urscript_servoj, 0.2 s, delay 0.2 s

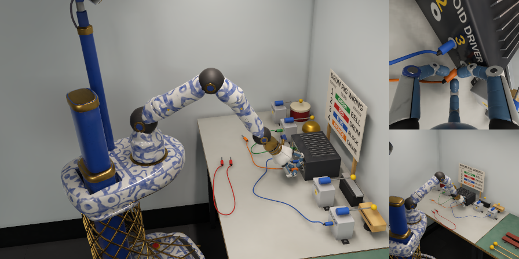R joints 45 50 12 101 -16 -8 59, 585 -331 43, 58 -23 -78, 3 -95 30, 19, tips 0 -18 133, 13 8 130, -16 10 133. Torso joints 536. Base. Camera -485 -1413 1188, 41 75 -53, 86 -51 -6
servoj([0.7888, 0.8805, 0.2133, 1.7710, -0.2862, -0.1452, 1.0308])
rq_move(222)
set_thumb([0.000, -0.018, 0.133])
set_index([0.013, 0.008, 0.130])
set_middle([-0.016, 0.010, 0.133])
set_torso([0.536])
set_base([0.000, 0.000, 0.0000])

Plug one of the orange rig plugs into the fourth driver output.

servoj([0.7546, 0.9172, 0.1407, 1.8873, -0.2775, -0.5194, 1.0389])
rq_move(204)
set_thumb([0.000, -0.022, 0.133])
set_index([0.019, 0.011, 0.133])
set_middle([-0.019, 0.011, 0.133])
set_base([0.000, 0.000, -0.0004])
